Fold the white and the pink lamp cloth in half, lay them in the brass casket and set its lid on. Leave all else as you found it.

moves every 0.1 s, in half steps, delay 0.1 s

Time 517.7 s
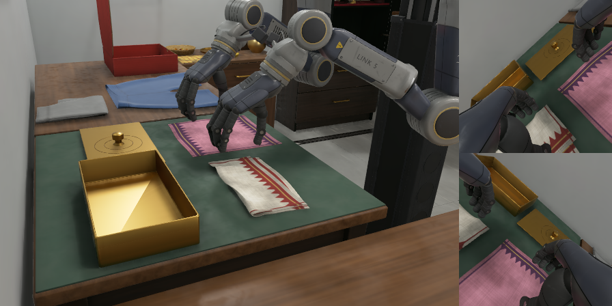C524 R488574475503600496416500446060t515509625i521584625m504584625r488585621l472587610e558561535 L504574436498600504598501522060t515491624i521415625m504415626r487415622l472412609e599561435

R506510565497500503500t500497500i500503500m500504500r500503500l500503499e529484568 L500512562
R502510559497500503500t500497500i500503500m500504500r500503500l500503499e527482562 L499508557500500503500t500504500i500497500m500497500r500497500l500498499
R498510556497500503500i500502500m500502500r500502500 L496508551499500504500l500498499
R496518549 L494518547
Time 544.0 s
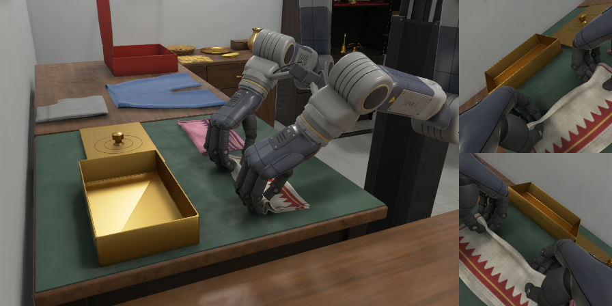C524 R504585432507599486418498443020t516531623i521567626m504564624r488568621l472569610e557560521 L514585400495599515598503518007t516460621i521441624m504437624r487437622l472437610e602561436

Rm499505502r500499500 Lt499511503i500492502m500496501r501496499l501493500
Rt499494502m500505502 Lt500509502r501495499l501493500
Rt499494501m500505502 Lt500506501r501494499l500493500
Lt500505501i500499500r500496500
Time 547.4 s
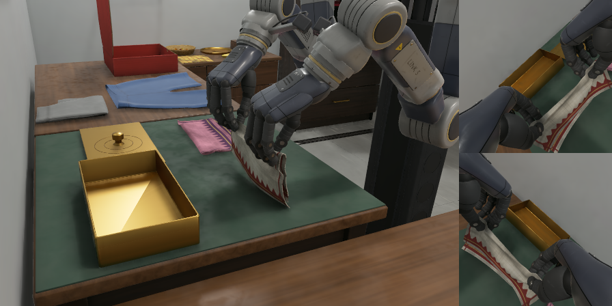C524 R503563430508599491422500438000t516542623i521556625m504556625r488552622l473554609e556557506 L516563399498599511599500513000t516457622i521443625m505445625r487448622l472446609e593560429

R472486484503498503500t500505498m500499499 L473484485497502500500
R473488482503498503500 L475486487497502500500
R477490484t500505499 L476488488497502500500
R479492488500498503500 L478490489497502500500
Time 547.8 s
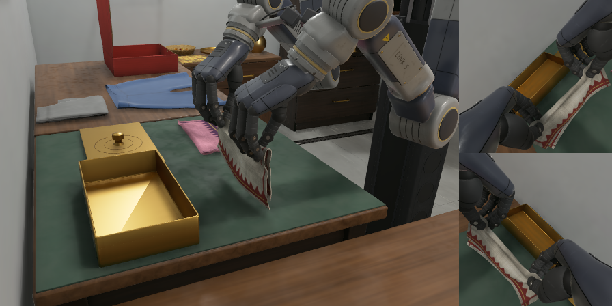C524 R497561426507600494423501436000t516542623i521556625m504555624r488551622l473554609e553554498 L510560395499600509599500511000t516457622i521443625m505445625r487448622l472447609e587558424

R487494494e500492484 L485494493
Ri500495498m500499500l500499500
Ri500494498
hold
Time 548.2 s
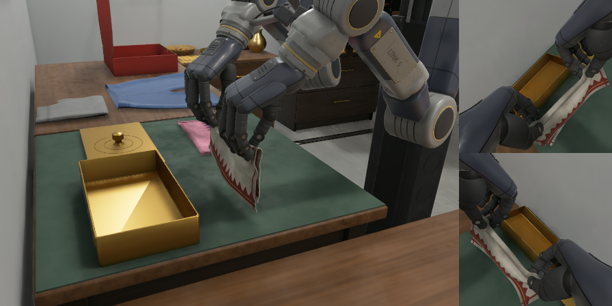C524 R494560425506600494423500436000t516543623i521556625m504555625r488551622l472553609e553552494 L507559393499600508599500510000t516457622i521443625m505445625r487448622l472447609e583557422

Rt500505498r500499500
hold
hold
hold
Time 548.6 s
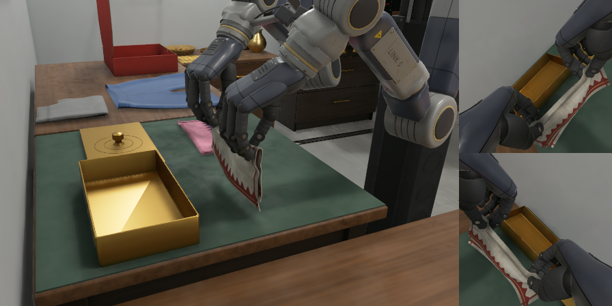C524 R494560425506600494423500436000t516543623i521556625m504555625r488550622l472553609e553552494 L507559393499600508599500510000t516457622i521443625m505445625r487448622l472447609e584557422

hold
hold
hold
hold
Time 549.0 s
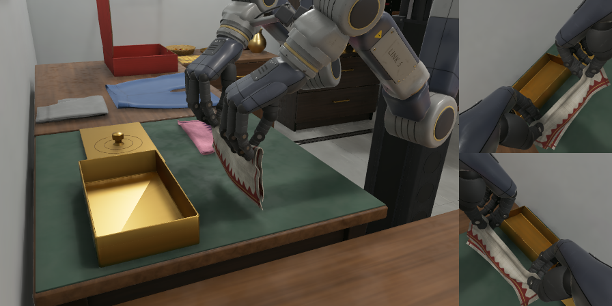C524 R494560425506600494423500436000t516543623i521556625m504555625r488550622l472553609e553552495 L507559393499600508599500510000t516457622i521443625m505445625r487448622l472447609e584557422

hold
hold
hold
hold
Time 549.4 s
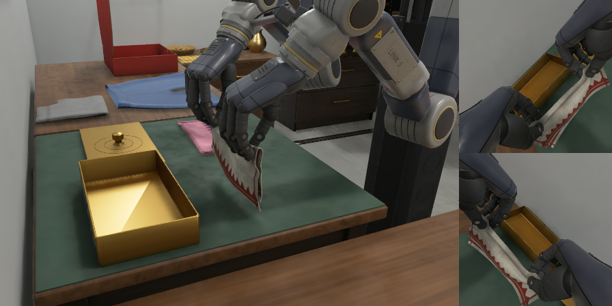C524 R494560425506600494423500436000t516543623i521556625m504555625r488550622l472553609e553552495 L507559393499600508599500510000t516457622i521443625m505445625r487448622l472447609e584557422

hold
hold
hold
hold
